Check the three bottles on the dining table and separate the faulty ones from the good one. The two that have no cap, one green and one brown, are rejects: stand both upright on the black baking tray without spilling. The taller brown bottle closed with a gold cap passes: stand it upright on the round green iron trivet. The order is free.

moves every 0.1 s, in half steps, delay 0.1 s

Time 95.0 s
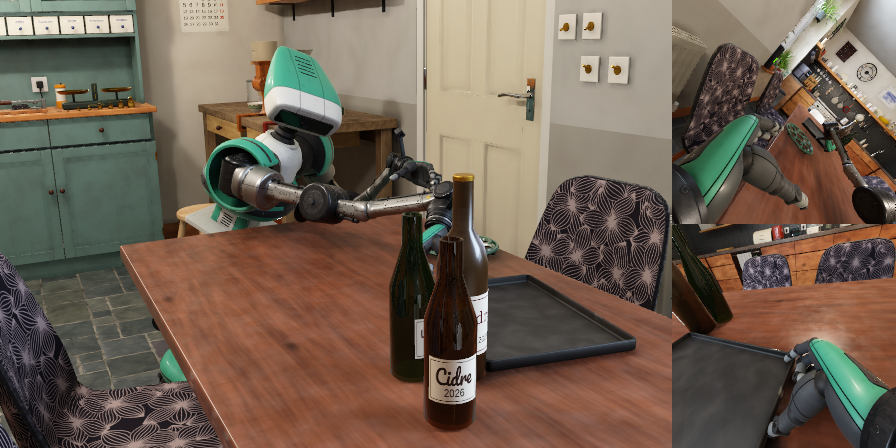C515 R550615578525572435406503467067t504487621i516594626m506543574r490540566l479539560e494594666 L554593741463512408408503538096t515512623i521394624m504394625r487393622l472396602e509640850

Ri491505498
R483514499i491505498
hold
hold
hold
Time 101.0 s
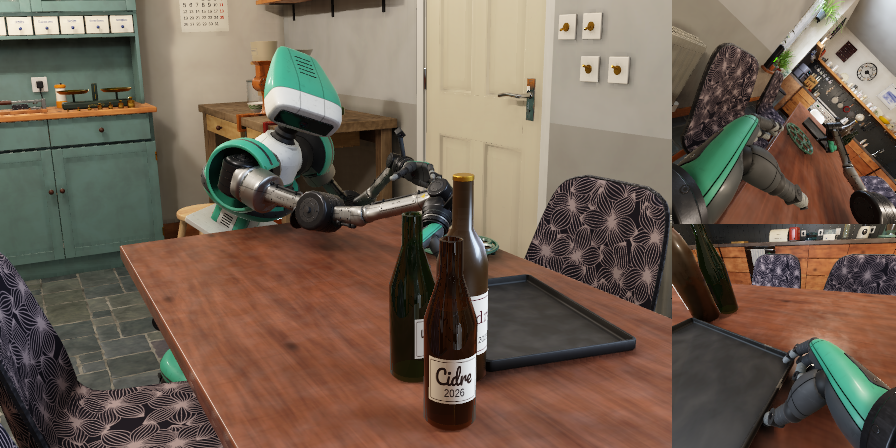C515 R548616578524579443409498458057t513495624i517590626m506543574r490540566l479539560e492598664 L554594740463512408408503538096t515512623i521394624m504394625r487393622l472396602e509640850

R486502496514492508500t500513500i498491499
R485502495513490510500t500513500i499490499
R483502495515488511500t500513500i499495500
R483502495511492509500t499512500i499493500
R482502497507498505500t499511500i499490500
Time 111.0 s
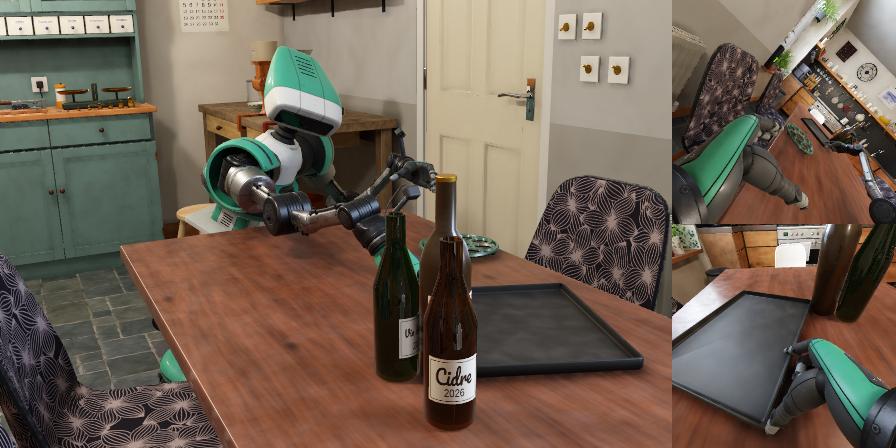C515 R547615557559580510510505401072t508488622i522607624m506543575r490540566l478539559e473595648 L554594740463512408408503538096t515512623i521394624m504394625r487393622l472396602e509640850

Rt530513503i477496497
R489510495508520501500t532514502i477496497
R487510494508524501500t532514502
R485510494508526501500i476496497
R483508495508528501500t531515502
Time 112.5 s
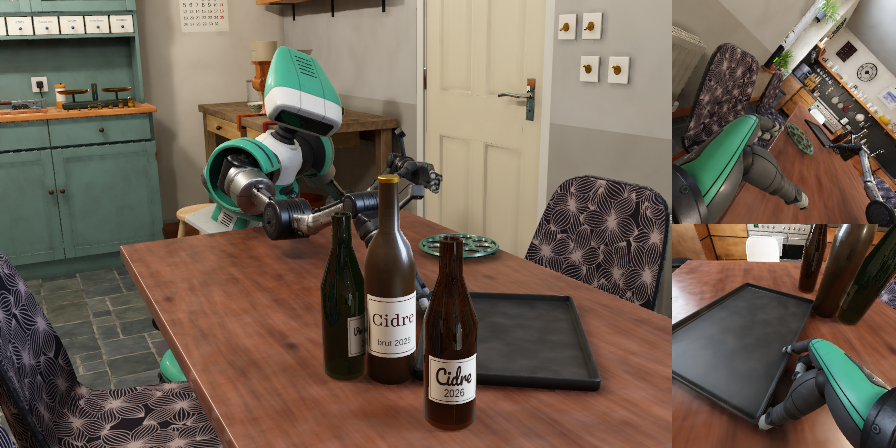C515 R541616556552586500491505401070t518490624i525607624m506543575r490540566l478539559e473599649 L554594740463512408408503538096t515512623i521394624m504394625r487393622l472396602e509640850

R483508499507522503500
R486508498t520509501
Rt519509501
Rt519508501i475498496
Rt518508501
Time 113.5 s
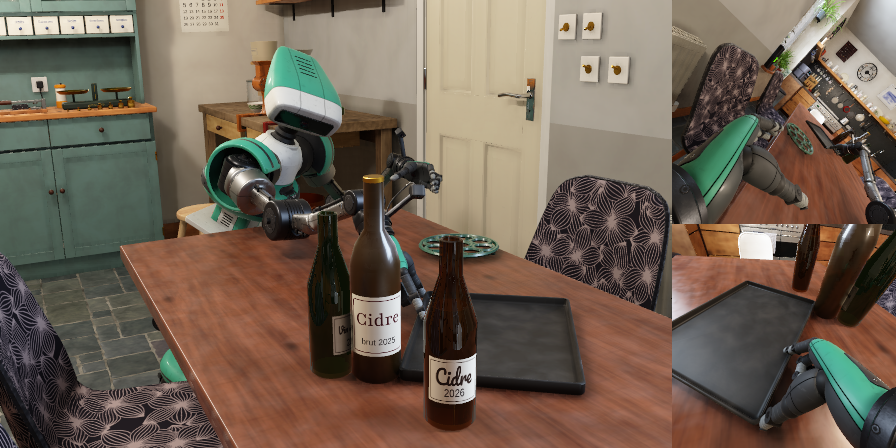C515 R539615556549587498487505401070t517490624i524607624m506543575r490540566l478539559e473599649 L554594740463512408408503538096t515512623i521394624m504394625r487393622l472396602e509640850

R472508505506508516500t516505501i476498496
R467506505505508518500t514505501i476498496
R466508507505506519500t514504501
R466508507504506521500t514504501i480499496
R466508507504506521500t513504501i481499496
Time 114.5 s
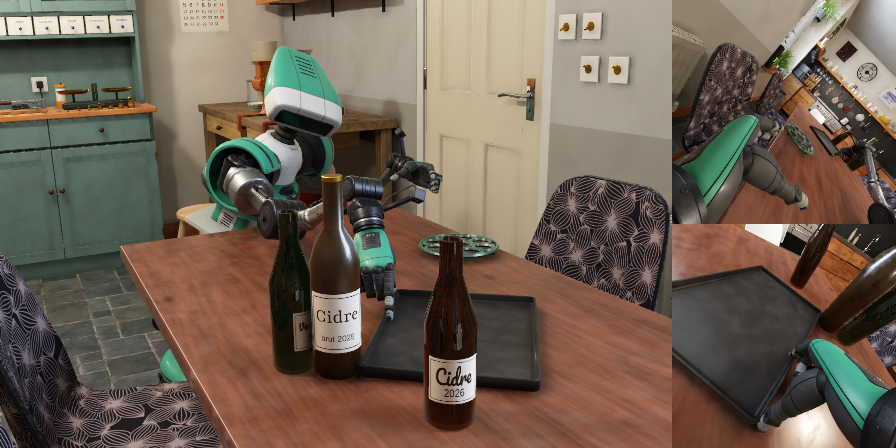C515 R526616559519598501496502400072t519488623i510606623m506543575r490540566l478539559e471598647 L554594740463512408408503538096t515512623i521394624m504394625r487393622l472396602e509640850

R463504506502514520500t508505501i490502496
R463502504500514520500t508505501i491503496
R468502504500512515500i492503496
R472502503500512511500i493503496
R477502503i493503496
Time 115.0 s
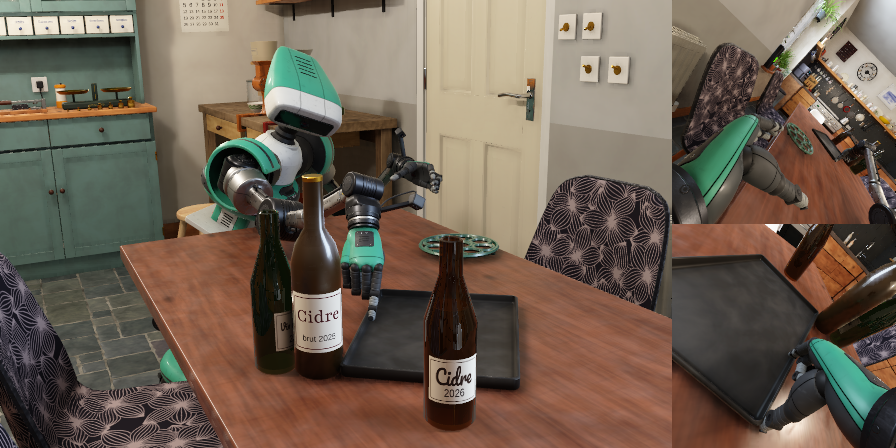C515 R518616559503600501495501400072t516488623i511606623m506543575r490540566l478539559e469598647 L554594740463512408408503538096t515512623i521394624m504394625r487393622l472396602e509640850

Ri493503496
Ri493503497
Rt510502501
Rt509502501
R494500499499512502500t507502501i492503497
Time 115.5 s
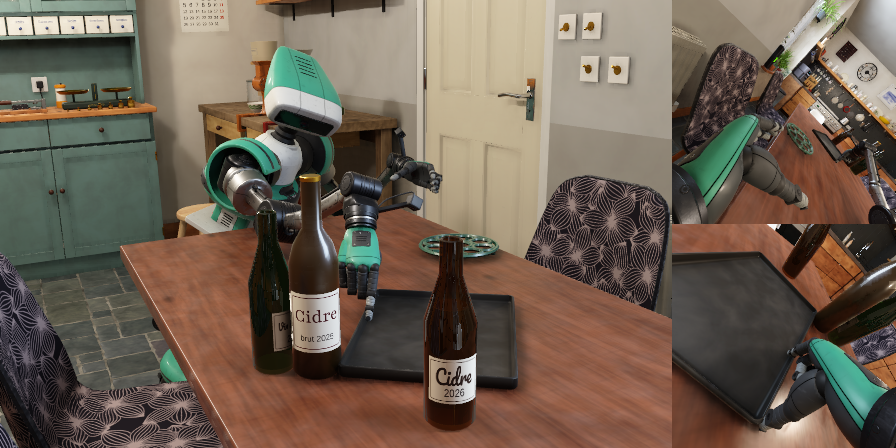C515 R516616560501600501494501400072t517489623i514607623m506543575r490540566l478539559e469599647 L554594740463512408408503538096t515512623i521394624m504394625r487393622l472396602e509640850

R496502498497514501500
R498502495497518497500
R501502494497520492500i492504497
R504502491495522491500t510503501
R504502491495524491500t512503501
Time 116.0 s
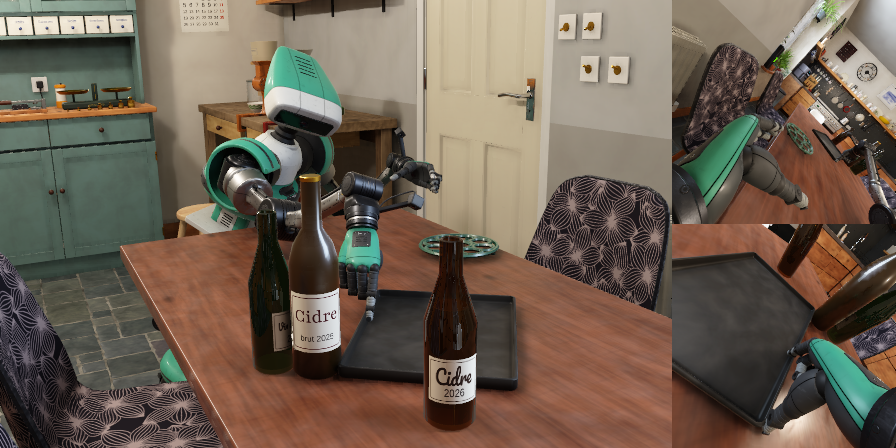C515 R518616559505600500488501401072t512488623i515607623m506543575r490540566l478539559e469598647 L554594740463512408408503538096t515512623i521394624m504394625r487393622l472396602e509640850

R498500495496522494500i492503497
R486500503499518502500t516501501i492502497
R475500507500514509500
R472500510501514513500t517501500i489501497
R472500510502514512500t517501500i489501497
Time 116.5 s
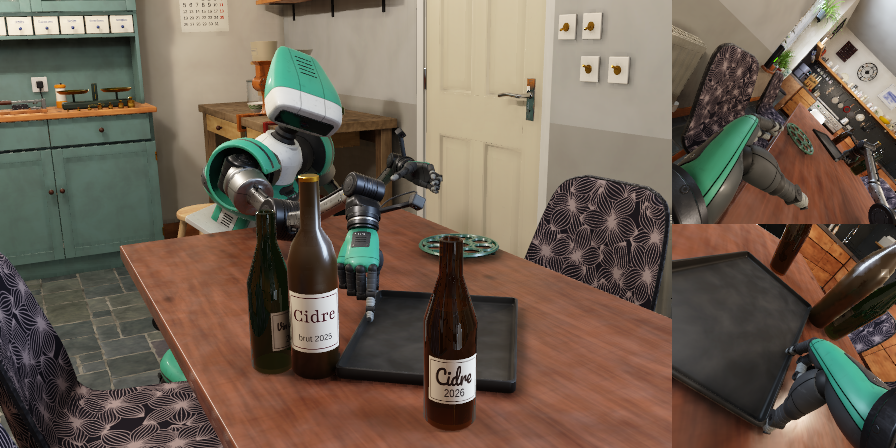C515 R517616559506600499482500402072t512489623i519608623m506543575r490540566l478539559e470598647 L554594740463512408408503538096t515512623i521394624m504394625r487393622l472396602e509640850

R475500507500514509500t517501500i487501496
R482500505t518501500i488502497
R488500503t516501500i487502497
Rt517501500i487501497
Ri486501497
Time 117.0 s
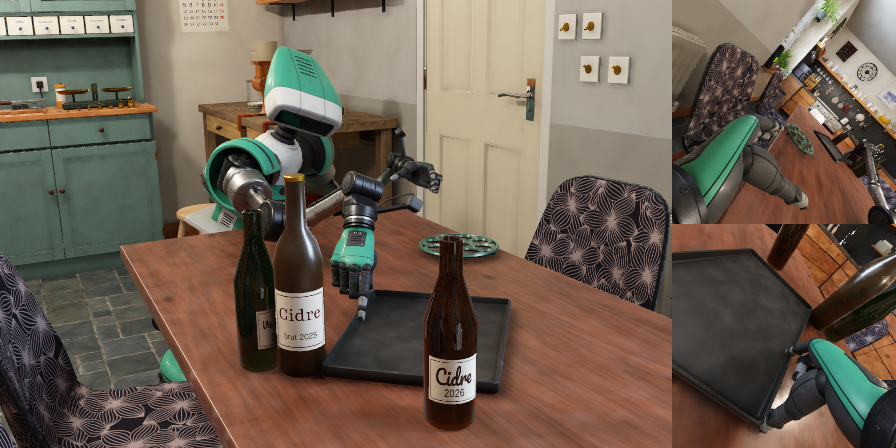C515 R514616560501600499482500402072t516488623i519608623m506543575r490540566l478539559e468600647 L554594740463512408408503538096t515512623i521394624m504394625r487393622l472396602e509640850

Rt515501500
R493500501499516502500t513501500
R496500500499518502500i485501497
R498500499499522502500t513501500i485501496
R502500496499526502500t513501500i484501496
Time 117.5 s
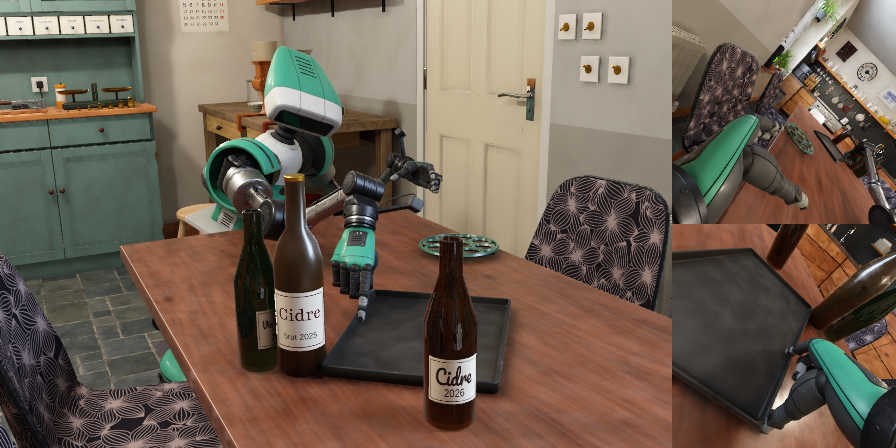C515 R514616559501600500480500402073t513488623i519607623m506543575r490540566l478539559e469599647 L554594740463512408408503538096t515512623i521394624m504394625r487393622l472396602e509640850

R502500496499526502500i484501496
R496500500499526502500i483501496
R489500506499524502500t515501501i483501496
R480500511t514502501i482501496
R474500515t513502501i481500495
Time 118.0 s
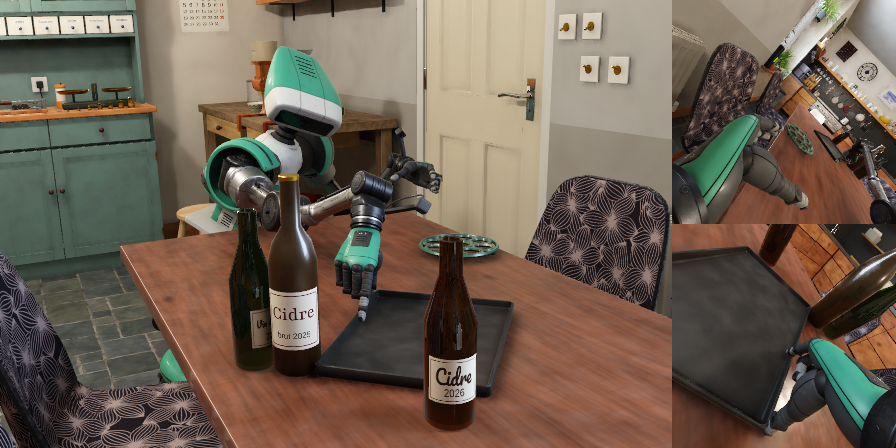C515 R515616559500600500472500404073t509488622i517607623m506543575r490540566l478539559e472595648 L554594740463512408408503538096t515512623i521394624m504394625r487393622l472396602e509640850

R471500516500516504500i482500495 L497498501
R474498515502516510500t513502501
R477498514504514511500t513502501i485500496
R480498511502514510500t507503501i487501496
R483498510500514509500i489501496
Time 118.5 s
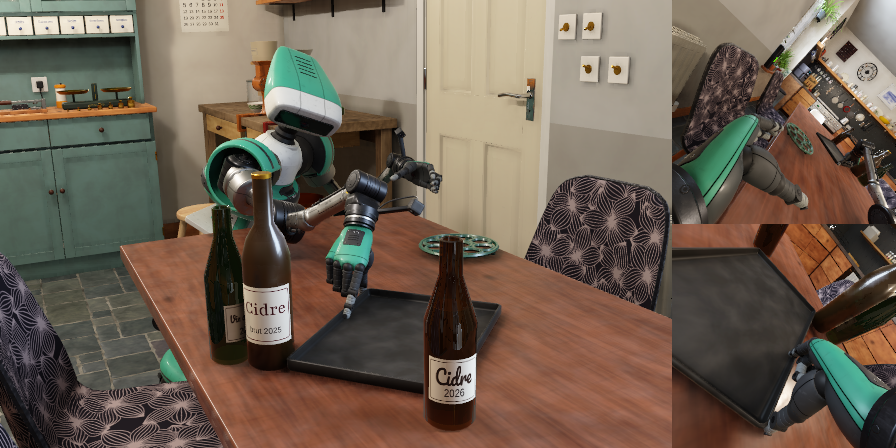C515 R510616562496600502471500404072t510488622i511607623m506543575r490540566l478539559e469599647 L554594740463512408408503538096t515512623i521394624m504394625r487393622l472396602e509640850

R485498509t509503501
R489498506500512504500t510504501i490501496
Ri491501497
Ri492501497
Rt510502501
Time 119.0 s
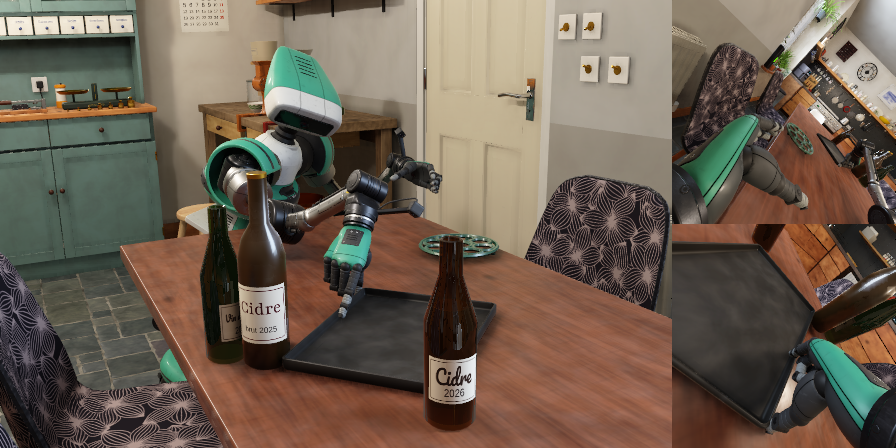C515 R509616563493600502470500405071t508490622i512608622m506543575r490540566l478539559e469599647 L554594740463512408408503538096t515512623i521394624m504394625r487393622l472396602e509640850

Rt510502501i493501497
Ri493501497
Ri494501497
R493496501500506504500
R493496501501500507500i494502497
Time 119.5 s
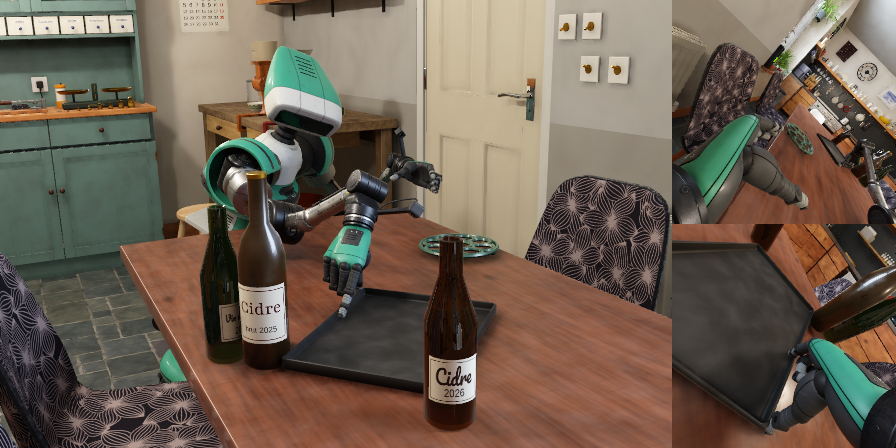C515 R509616563492600502470500405072t509489622i513608623m506543575r490540566l478539559e469600647 L554594740463512408408503538096t515512623i521394624m504394625r487393622l472396602e509640850

R494492499501496507500t507503501
R494486499501492507500t507503501i495502497e492492494
R495478502499494502500i496502498e490494493
R495470502498498495500t504502501i498503498
R496458498497502492500t504501501i499504498
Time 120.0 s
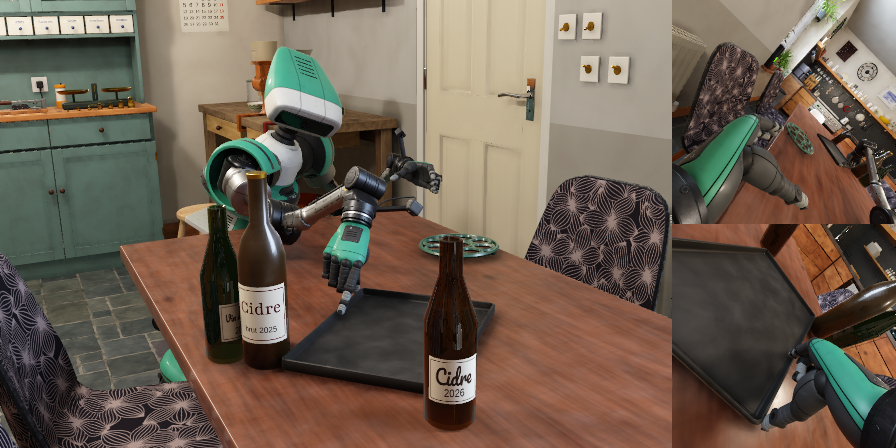C515 R508614563488599502478500402069t515491622i511606623m506543575r490540566l478539559e468599646 L554594740463512408408503538096t515512623i521394624m504394625r487393622l472396602e509640850

R496452494496504494500t502500500i501504498
R485450485495506491500t497498500i504501500
R463452475492508483500t497497500i504500501
R443456466486510477500t498497500
R433462464485512474500t501498500i502502500
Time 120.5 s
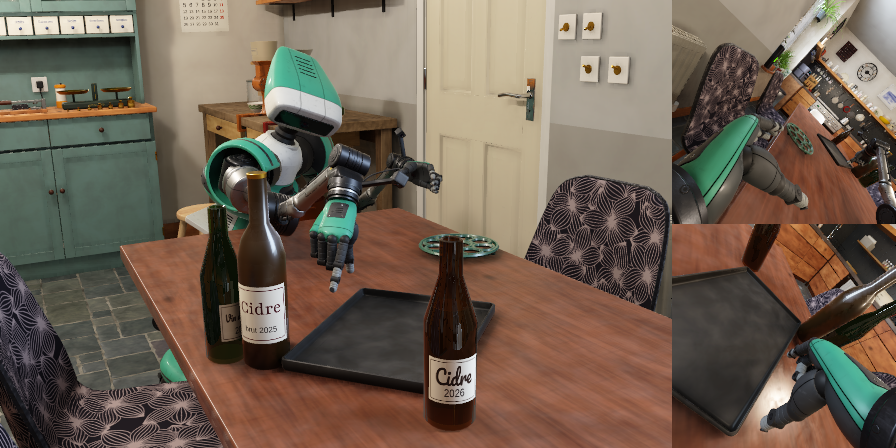C515 R503601558500600498473498404070t515489623i514605624m506543575r490540566l478539559e466594644 L554594740463512408408503538096t515512623i521394624m504394625r487393622l472396602e509640850

R427464468486514472500t500499500
R423460471484512471500
R417456475484512471500
R413452480485510474500
R412448486485510474500
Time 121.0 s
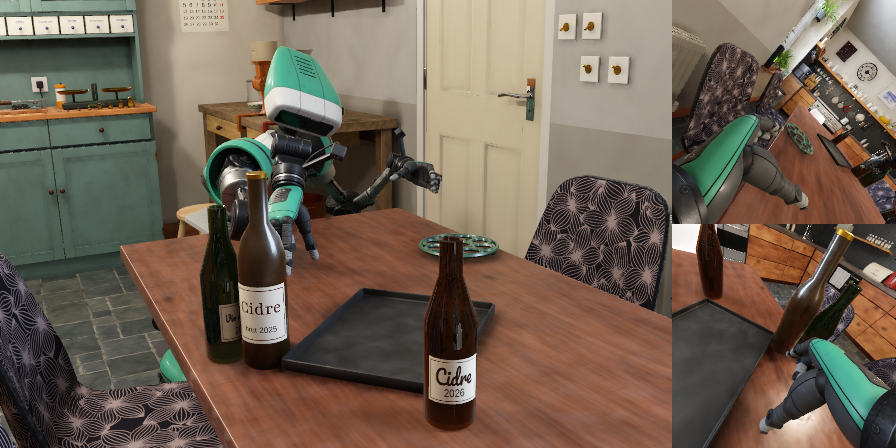C515 R484591548525595484461495408071t515488623i516604624m506543575r490540566l478539559e453597641 L554594740463512408408503538096t515512623i521394624m504394625r487393622l472396602e509640850

R413446491487510475500
R413450489487510475500
R414456482485510474500
R419466476485510474500
R426478470485512474500
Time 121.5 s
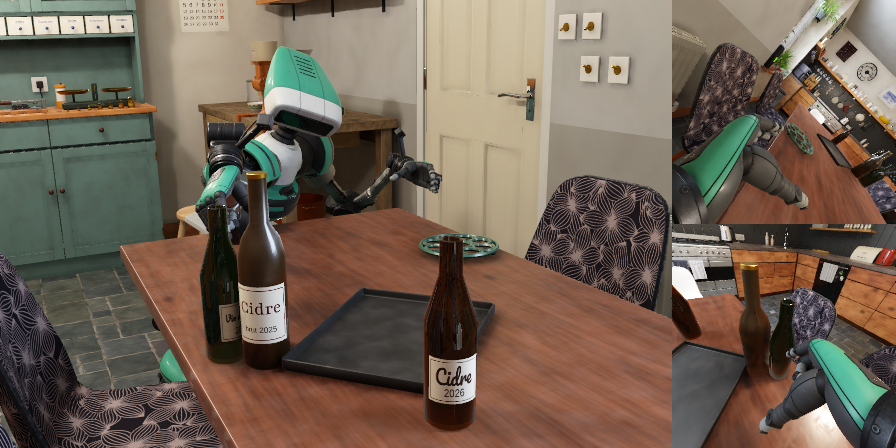C515 R462577542546584470452495412071t515488623i516604624m506543575r490540566l478539559e442598639 L554594740463512408408503538096t515512623i521394624m504394625r487393622l472396602e509640850

R433492463486514472500
R440500457484514471500
R450508454485512474500
R459512458487512479500
R469512465490512483500
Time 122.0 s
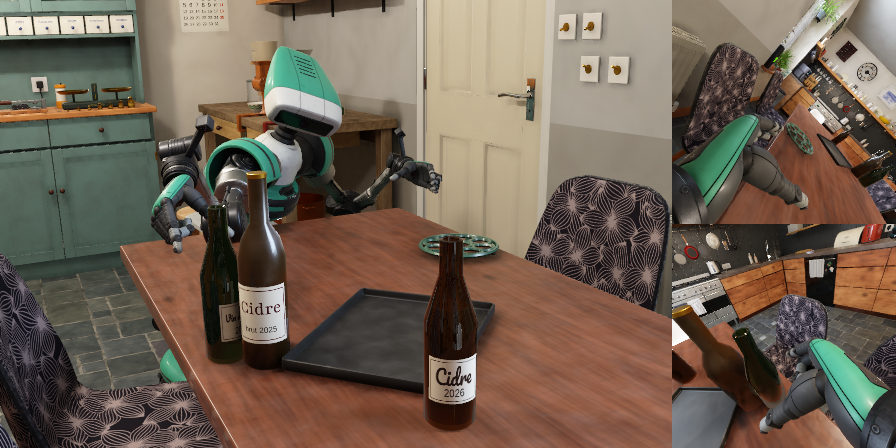C515 R447576530561565456442499418071t515488623i516604624m506543575r490540566l478539559e439597639 L554594740463512408408503538096t515512623i521394624m504394625r487393622l472396602e509640850

R479510473491508485500
R489506484
R496502494499502497500
hold
hold
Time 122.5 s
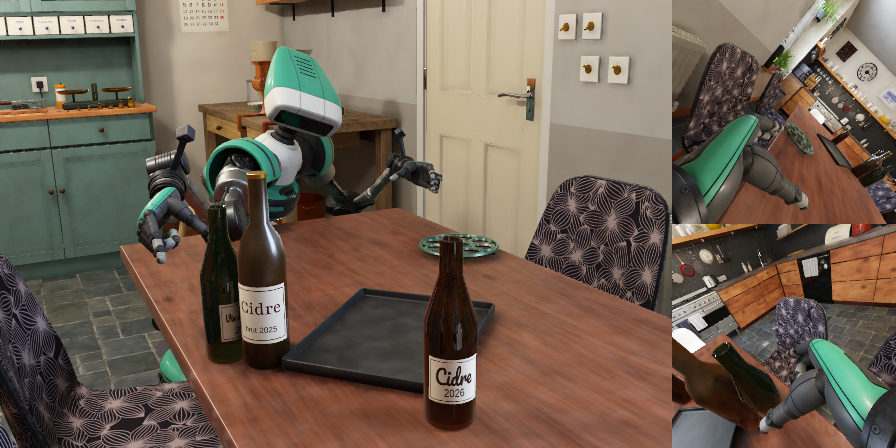C515 R443578525565558450438501421071t515488623i516604624m506543575r490540566l478539559e438597639 L554594740463512408408503538096t515512623i521394624m504394625r487393622l472396602e509640850

hold
Rm500500501
Ri502502500m499502513
Ri505502500m499512534
Ri507501500m499541546
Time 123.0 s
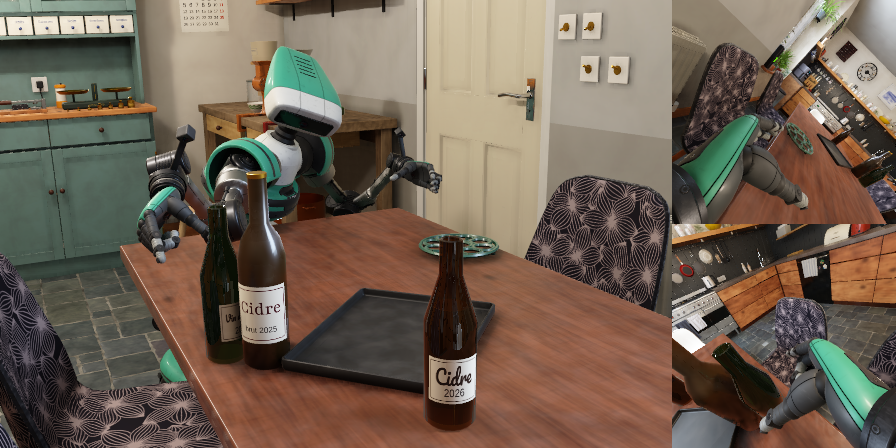C515 R443578525565558450438501422071t515488623i516605624m506543578r490540566l478539559e438597639 L554594740463512408408503538096t515512623i521394624m504394625r487393622l472396602e509640850

R500500500i506500500m501555535
Rm501549516
Rm501525502
Rm501511499
hold
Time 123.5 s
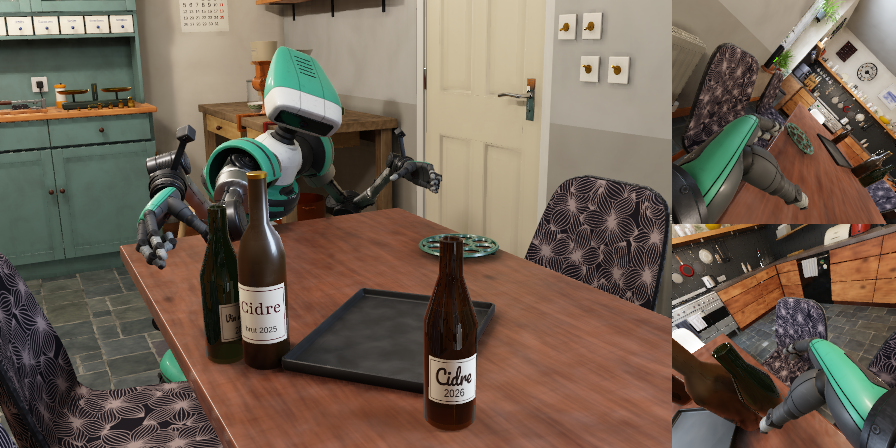C515 R443578524565558450438501422096t515488623i524605624m506602626r490540566l478539559e438597639 L554594740463512408408503538096t515512623i521394624m504394625r487393622l472396602e509640850

R505504498
R513510490m500501500
R523522482
R533532473
R540538467
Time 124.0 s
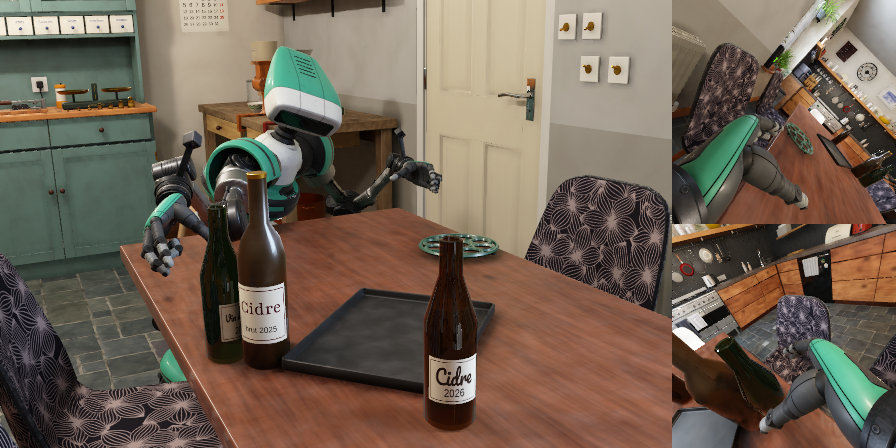C515 R447581522565558450438501421096t515488623i524605624m507607625r490540566l478539559e439597639 L554594740463512408408503538096t515512623i521394624m504394625r487393622l472396602e509640850

R541540465
R537536470
R529528478
R516516487
hold
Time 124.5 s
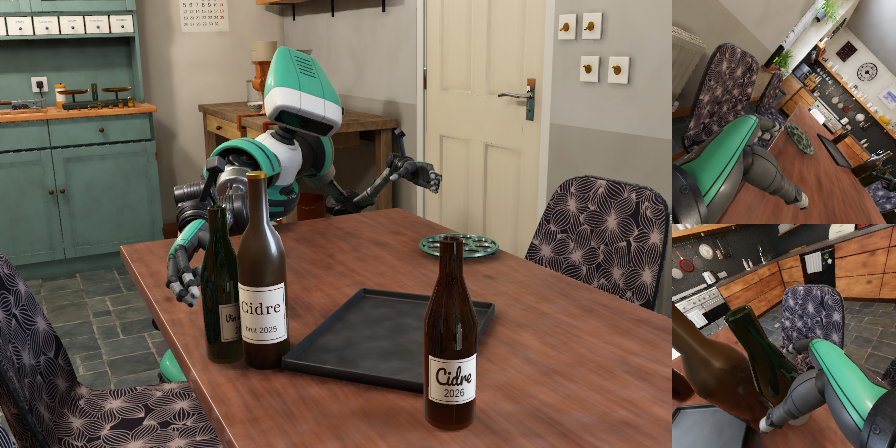C515 R457590515565558450438502421096t515488623i524605624m507607625r490540566l478539559e441593639 L554594740463512408408503538096t515512623i521394624m504394625r487393622l472396602e509640850

R501500498
Ri500499501m500499500
Rt500504501i500491501m500494500
hold
Rm500494500
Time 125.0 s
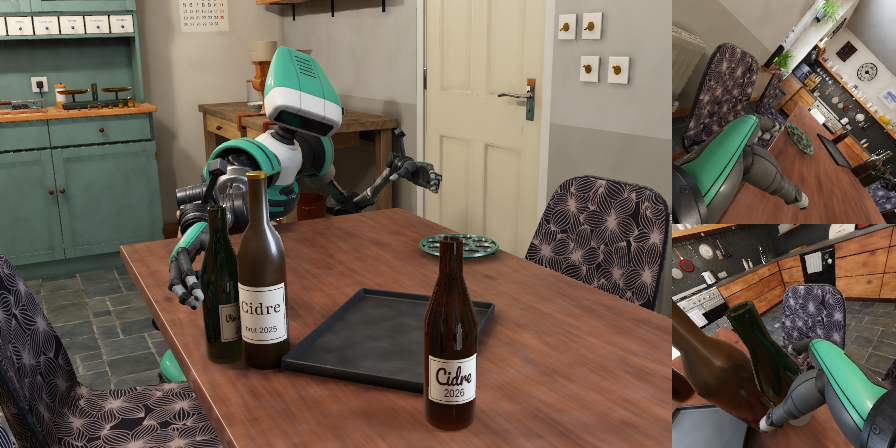C515 R458591514565558450438501422096t515490624i524600625m507603625r490540566l478539559e442592638 L554594740463512408408503538096t515512623i521394624m504394625r487393622l472396602e509640850

Rt499507500i500495500m500494500
Ri500494500m500494500
Rt500506500i500494500m500494500
Rt500506500i500494500m500495500
Rt500506500i500494500m500495500
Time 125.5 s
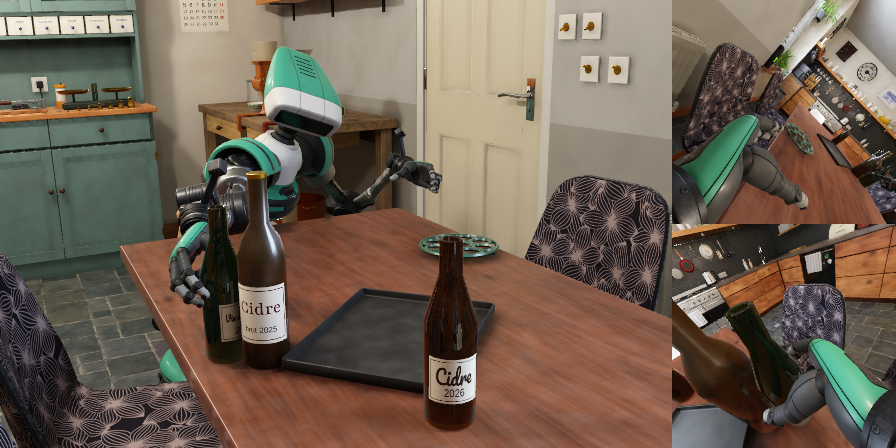C515 R458591514565558450438501422079t515499624i524590625m507594625r490540566l478539559e442592638 L554594740463512408408503538096t515512623i521394624m504394625r487393622l472396602e509640850

Rt500506500i500494500m500495500
Rt500506500i500494500m500495500
Rt500506500i500494500m500495500
Rt500505500i500495500m500495500
Rt500505500i500501500m500495500
